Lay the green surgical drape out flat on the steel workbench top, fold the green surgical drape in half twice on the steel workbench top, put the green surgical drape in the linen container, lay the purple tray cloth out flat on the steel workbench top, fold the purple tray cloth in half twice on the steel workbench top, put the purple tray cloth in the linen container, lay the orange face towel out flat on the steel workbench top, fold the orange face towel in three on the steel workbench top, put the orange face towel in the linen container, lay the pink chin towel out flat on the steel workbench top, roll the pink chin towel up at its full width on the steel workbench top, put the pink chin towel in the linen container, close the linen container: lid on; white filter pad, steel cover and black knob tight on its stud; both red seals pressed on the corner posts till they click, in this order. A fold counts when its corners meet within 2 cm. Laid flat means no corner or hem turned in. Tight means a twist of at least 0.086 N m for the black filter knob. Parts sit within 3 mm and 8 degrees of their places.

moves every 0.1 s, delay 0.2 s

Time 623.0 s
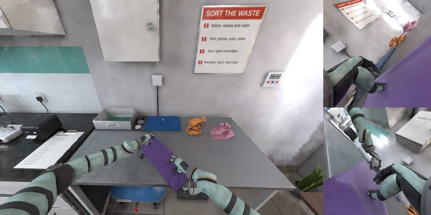C529 R518641341465583544449444565026t513520605i518558606m504559605e597620254 L484642385532583546453556432027t512480605i518441605m503441605e418591296 E501527

R491500494 L515499506501497500500
R491500494 L515499506500497500500
R491500494 L515499505500498500500t501501501
R490500495 L515499505500498500500
R489499496t501496500 L514499504500497500500
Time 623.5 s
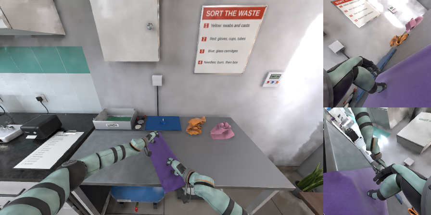C529 R514641338465583544449444565026t512520605i518558606m504559605e593623252 L492642389530583547457556429027t512480604i518441605m503441605e428591299 E501527

R489499498 L515499503t500502500
R489500499 L515499503
R488500500 L515499503
R488499500 L515498502t500503500
R489499499 L513499501
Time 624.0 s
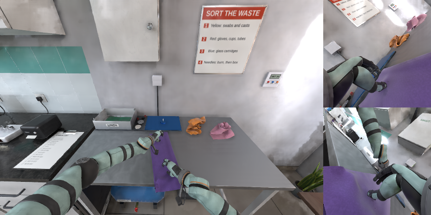C529 R508641337465583544449444565026t512520604i518558606m504559605e587625251 L501642392528583548459556428026t513479605i518441605m503441605e439591301 E501527

R491499499 L510499500
Rt501497500 L506498500
R498499500
L500499499
Rt501498501
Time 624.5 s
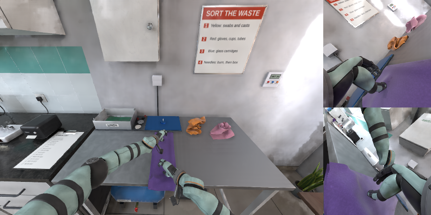C529 R503641337465583544449444565027t512519604i518558606m504559605e584626251 L506642393528583548459556428026t513480604i518441605m503441605e445591301 E501527

hold
R500497499 L499496498
R501493498 L498491497501500500500
R501488498t501499500 L497486495t500501500
R501485497t500502500 L496483492t500499500
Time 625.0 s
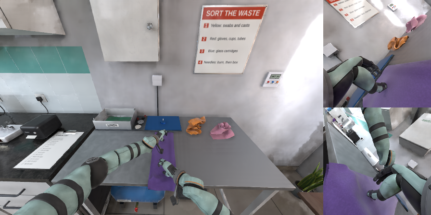C529 R503641337465583544449444565028t513518605i518558606m504559605e584626251 L506641393528583548459556428028t513481604i518441605m503441605e444591301 E501527

R502487496 L494484491501501499500
R503491496500499500500 L494488490501502499500t500498500
R503494497 L494491490t500499500
R503495497501499501500 L495492491500502500500
R503496497501499501500 L495493491500503499500
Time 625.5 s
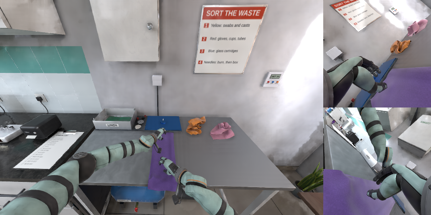C529 R505635335464583544448444564027t513520605i518558606m504559605e586625252 L504635389529582549458557429027t513480605i518441605m503441605e434586303 E501527

R503496496501499501500 L494493490501503499500
R503496496501498501500i500501500m500501500 L494493489501503499500
R503496497 L495493489501503499500
R503496497 L495494490
R502496496501499500500 L495494490500502500500
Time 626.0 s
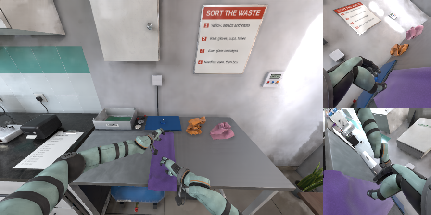C529 R506633334462581544448442562027t513520605i518559606m504559605e589624251 L501631384532581549456559432027t513480605i518441605m503441605e426585301 E501527

R502497496501498501500 L495494490500503500500
R503497497 L494494490501503499500
R503497497 L495495489501503499500e489498497
R503497496501499500500 L495495489501503499500
R504497496501498501500t499499500 L495495490t500501500i500499500m500499500
